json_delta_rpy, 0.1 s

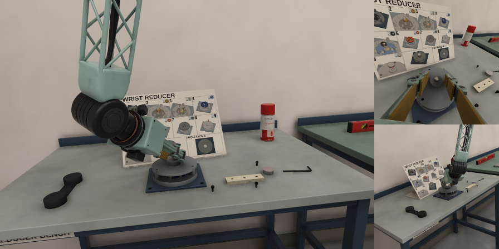R 553 -483 86, -40 -70 -59, -86 50 0, 56. Base. Camera 548 222 367, -7 -97 -25, -99 9 -6

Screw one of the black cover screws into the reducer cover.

{"arm": {"position": {"x": 0.2, "y": -0.3, "z": 7.1}, "rotation": {"roll": 0.0, "pitch": -0.4, "yaw": 0.0}}}
